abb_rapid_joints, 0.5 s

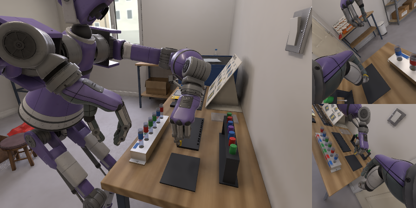R joints 97 102 -61 138 -88 54 -171, 377 -286 984, 0 0 -100, 87 50 1, 19, tips 15 30 125, 21 64 125, 4 64 125, -12 64 122. L joints 110 11 -85 76 101 -60 -38, 507 -125 895, 1 0 -100, 12 99 0, 0, tips 15 -36 124, 16 -56 126, 7 -44 67, -10 -41 60. Torso joints 380. Base. Camera 588 -564 1190, -31 88 -37, 95 32 -2
T_ROB_R: MoveAbsJ [97.3,101.5,-61.3,137.7,-87.9,54.0,-170.8], vmax, fine, tool0;
T_ROB_R: g_MoveTo 19.1;
T_ROB_R: Set_thumb [15.3,29.7,124.5];
T_ROB_R: Set_index [21.0,63.8,125.5];
T_ROB_R: Set_middle [4.0,63.7,125.0];
T_ROB_R: Set_ring [-12.4,64.5,121.8];
T_ROB_L: MoveAbsJ [110.0,11.3,-84.6,76.4,100.9,-60.0,-37.8], vmax, fine, tool0;
T_ROB_L: g_MoveTo 0.0;
T_ROB_L: Set_thumb [14.9,-35.7,124.2];
T_ROB_L: Set_index [16.0,-55.9,125.5];
T_ROB_L: Set_middle [6.7,-43.9,67.5];
T_ROB_L: Set_ring [-9.9,-40.6,59.6];
Set_torso [380.1];
Set_base [0.0,0.0,0.0];

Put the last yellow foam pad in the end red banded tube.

T_ROB_R: MoveAbsJ [97.4,101.5,-61.1,137.7,-87.8,54.3,-170.8], vmax, fine, tool0;
T_ROB_R: g_MoveTo 19.5;
T_ROB_R: Set_thumb [15.5,29.3,124.6];
T_ROB_R: Set_index [21.0,63.7,125.2];
T_ROB_R: Set_middle [4.1,63.9,125.0];
T_ROB_R: Set_ring [-12.5,64.4,121.8];
T_ROB_L: MoveAbsJ [111.6,31.5,-82.0,99.4,108.5,-66.9,-45.0], vmax, fine, tool0;
T_ROB_L: Set_thumb [16.2,-48.6,120.2];
T_ROB_L: Set_index [18.0,-43.0,120.5];
T_ROB_L: Set_middle [6.7,-43.9,64.2];
T_ROB_L: Set_ring [-9.9,-41.7,56.9];
